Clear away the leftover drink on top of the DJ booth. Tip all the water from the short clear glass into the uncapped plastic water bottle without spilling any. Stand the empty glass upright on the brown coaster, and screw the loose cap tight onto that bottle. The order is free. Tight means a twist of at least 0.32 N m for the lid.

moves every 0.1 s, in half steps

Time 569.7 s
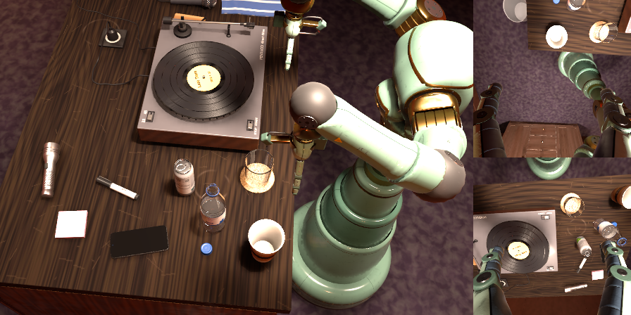C560 R536693433500600500493500400083t500451596i500549597e561679484 L534679351500600500507500600083t500550596i500451597e589666341

R503498503 L503498503
R503502503 L503502503
R503514503e499516498 L503512503e496514501
R503528503e499530498 L503526503e494528502
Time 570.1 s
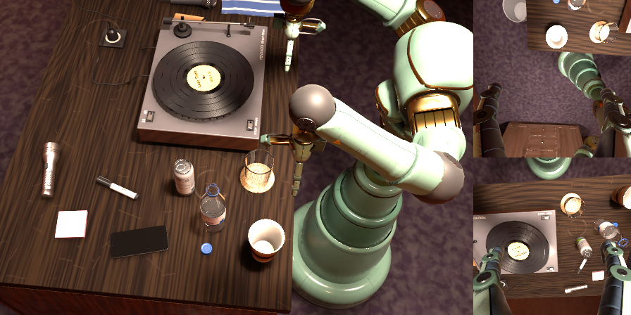C560 R536695433500600500493500400083t500451596i500549597e560680484 L534681351500600500507500600083t500550596i500451597e589667341

R503538503e496542498 L503538503e496540501
R503548503e496548501 L503548503e497544497
R504548502e496546501 L504548502e497544497
R504544502e496544501 L504544502e496544498
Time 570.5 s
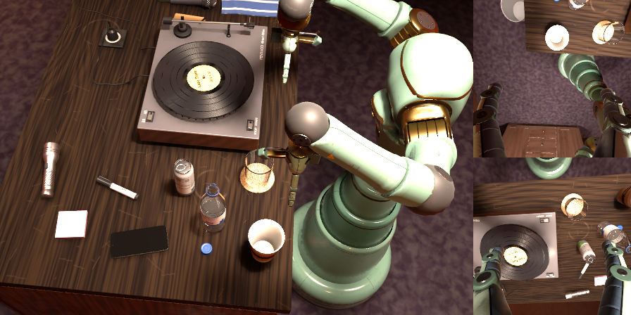C560 R536706433500600500493500400083t500451596i500549597e560689485 L534692351500600500508500600083t500550596i500451597e589676340

R503542503e494544500 L504540502e496542501
R503540503e496544498 L503540503e494540502
R503538503e496542498 L504538505e494540502
R504538502e496540498 L503538503e494540502
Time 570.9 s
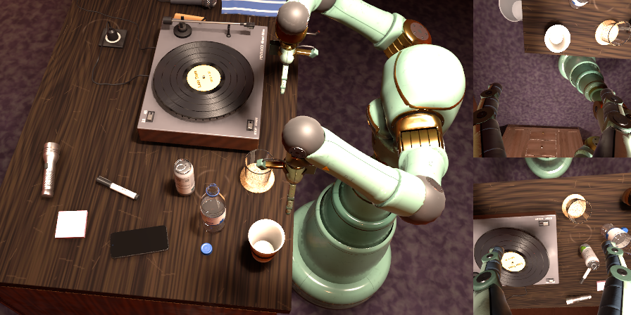C560 R536715433500600500493500400083t500451596i500549597e559699485 L534701351500600500507500600083t500550596i500451597e589686339

R504540502e496542498 L504540502e496540501
R503540503e494544500 L504540502e496540501
R503538503e494542500 L504538502e496540501
R504538502e494540500 L503538503e496540501
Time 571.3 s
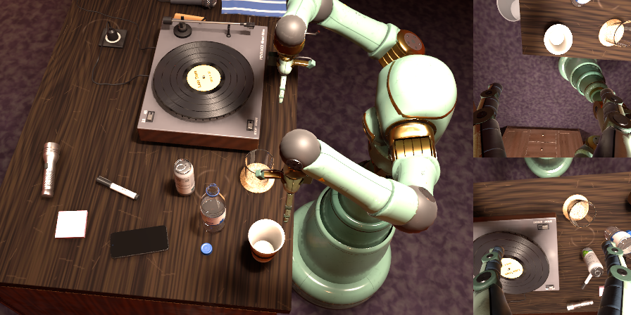C560 R536724433500600500493500400083t500451596i500549597e558708485 L534710351500600500507500600083t500550596i500451597e589695339

R504534502e496538498 L505534503e494538502
R504524502e499532496 L505522503e494532508
hold
hold
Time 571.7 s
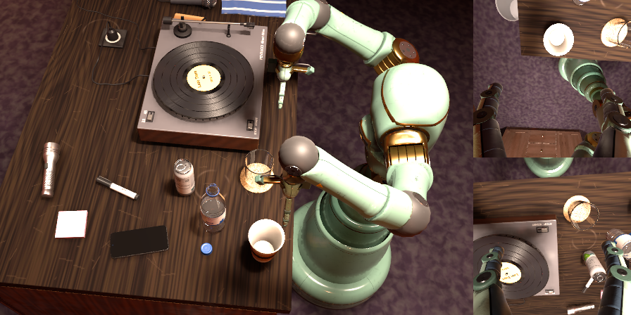C560 R536728433500600500493500400083t500451596i500549597e558714485 L534714351500600500507500600083t500550596i500451597e589701340

hold
hold
R503500503
R503500503500502500500 L501502502t500497500i500505500
